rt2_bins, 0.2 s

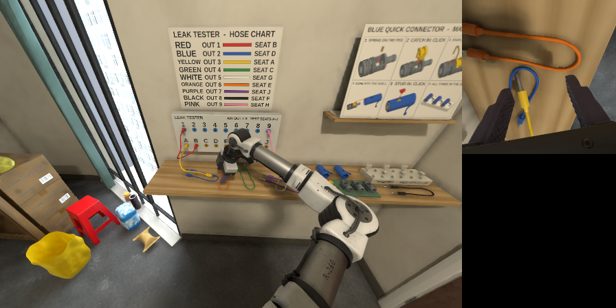R 797 7 914, 27 31 -91, -93 -16 -33, 60. Base. Camera 259 -5 1365, 84 -5 -54, -6 -100 0

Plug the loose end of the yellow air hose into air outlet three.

0 141 129 129 148 152 100 116 128 128 128
